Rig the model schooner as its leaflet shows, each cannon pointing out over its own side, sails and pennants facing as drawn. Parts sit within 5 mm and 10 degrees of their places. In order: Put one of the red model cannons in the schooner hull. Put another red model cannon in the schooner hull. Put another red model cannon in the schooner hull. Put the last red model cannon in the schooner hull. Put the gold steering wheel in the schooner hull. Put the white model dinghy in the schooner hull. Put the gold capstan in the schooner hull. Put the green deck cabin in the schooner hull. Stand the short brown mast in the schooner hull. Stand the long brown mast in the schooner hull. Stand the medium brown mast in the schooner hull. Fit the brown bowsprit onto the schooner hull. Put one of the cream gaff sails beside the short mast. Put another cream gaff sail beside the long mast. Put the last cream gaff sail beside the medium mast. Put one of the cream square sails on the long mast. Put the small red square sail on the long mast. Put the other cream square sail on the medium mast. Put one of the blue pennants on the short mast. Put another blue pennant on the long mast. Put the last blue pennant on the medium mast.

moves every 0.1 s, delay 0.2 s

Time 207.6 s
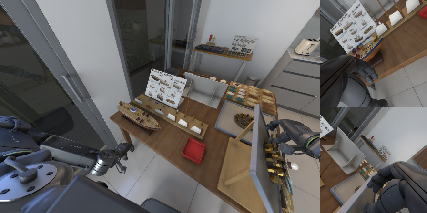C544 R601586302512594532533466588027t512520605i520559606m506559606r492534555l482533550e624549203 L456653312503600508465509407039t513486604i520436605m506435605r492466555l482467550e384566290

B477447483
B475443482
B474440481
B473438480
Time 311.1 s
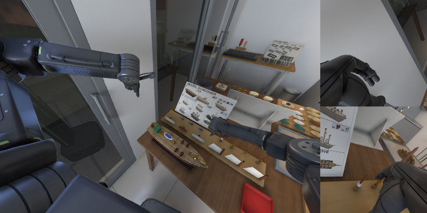C544 R594653343500599515599498515061t513489603i513588604m505537562r492534555l482532550e596572272 L471579356504600507537505407026t512479604i519441606m506441605r492466555l482467550e407521304

hold
hold
hold
hold
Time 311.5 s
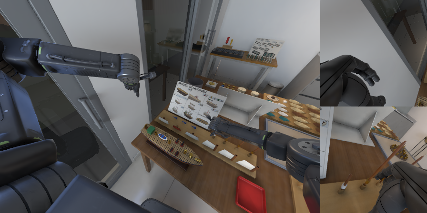C544 R594653343500599515599498515061t513489603i513588604m505537562r492534555l482532550e596572271 L471579355504600507537505407026t512479604i519441606m506441605r492466555l482467550e407521304

hold
hold
hold
hold
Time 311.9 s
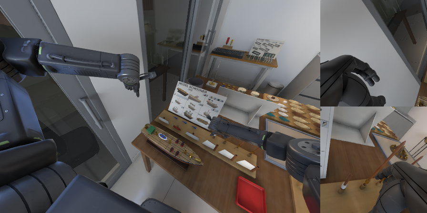C544 R594653343500599515599497515061t513489603i513588604m505537562r492534555l482532550e596572272 L471579356504600507537505407026t512479604i519441606m506441605r492466555l482467550e407521305

hold
hold
hold
hold
